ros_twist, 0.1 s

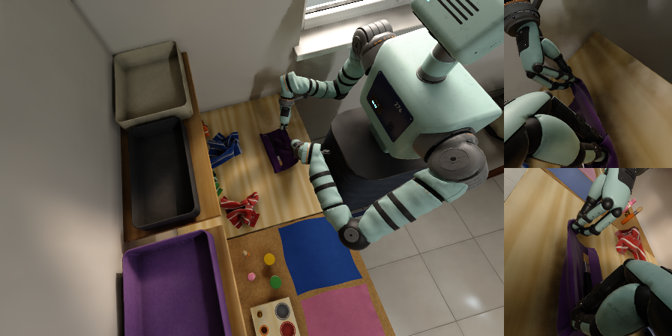R 332 -207 69, 1 0 -100, 50 86 0, 0, tips 11 32 104, 17 35 103, 4 38 105. L 326 -69 70, 0 0 -100, -13 99 -1, 0, tips 12 -32 106, 18 -40 105, 4 -39 105. Base. Camera 568 332 955, -4 -40 -92, -96 25 -7

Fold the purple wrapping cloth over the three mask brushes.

right_twist: {linear: {x: -0.046, y: -0.001, z: -0.069}, angular: {x: 0.00, y: 0.04, z: -0.03}}
right_gripper: {position: 0.000}
right_thumb: {thumb_x: 0.000, thumb_y: 0.000, thumb_z: 0.000}
right_index: {index_x: 0.000, index_y: 0.000, index_z: 0.000}
right_middle: {middle_x: 0.000, middle_y: 0.000, middle_z: 0.000}
left_twist: {linear: {x: -0.044, y: -0.001, z: -0.063}, angular: {x: 0.00, y: 0.00, z: -0.13}}
left_gripper: {position: 0.000}
left_thumb: {thumb_x: 0.000, thumb_y: 0.000, thumb_z: 0.000}
left_index: {index_x: 0.000, index_y: 0.000, index_z: 0.000}
left_middle: {middle_x: 0.000, middle_y: 0.000, middle_z: 0.000}
cmd_vel: {linear: {x: 0.000, y: 0.000}, angular: {z: 0.00}}
